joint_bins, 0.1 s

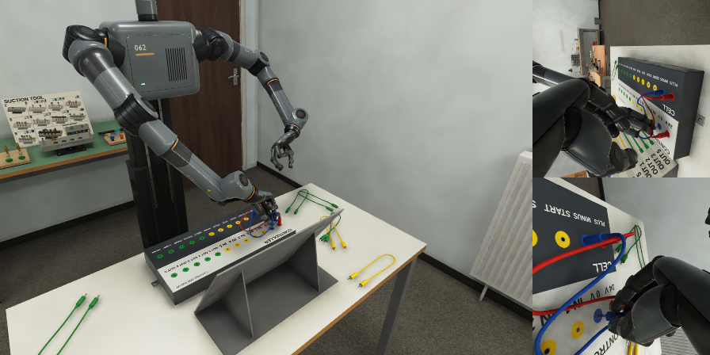R joints 64 5 -121 52 25 11 6, 499 176 94, 47 24 -85, -50 86 -4, 4, tips 17 38 124, 25 59 124, 6 58 125, -14 43 56. L joints -24 71 -20 94 -36 49 2, 393 337 223, 69 -26 -67, 35 94 0, 25, tips 17 -26 123, 25 -67 125, 6 -67 124, -13 -40 67. Torso joints 903. Base. Camera 1216 -447 763, -68 57 -46, 63 77 2

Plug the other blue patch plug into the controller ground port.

127 127 127 126 128 129 128 0 128 128 128 128 128 128 128 128 128 128 128 128 128 128 128 128 128 128 128 65 128 128 128 128 128 128 128 128 128 128 128 128 128 128 128 128
